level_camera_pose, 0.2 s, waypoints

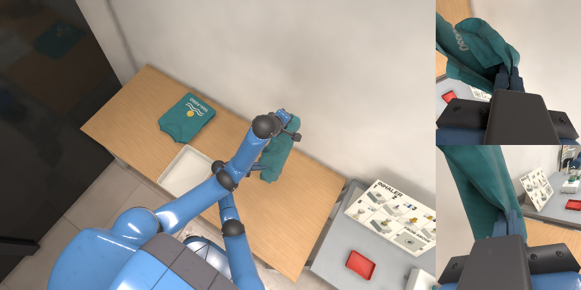R 222 1192 434, 100 4 5, 5 0 -100, 7. L 260 855 493, 54 69 49, 51 -72 47, 7. Base. Camera 2388, 0 91 42, 100 0 0
R556798358600504505505500400007 L565714373554569549551428547007 B500500500

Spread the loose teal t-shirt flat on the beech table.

R556798359600504505505500400024 L565714373554569548551428547006
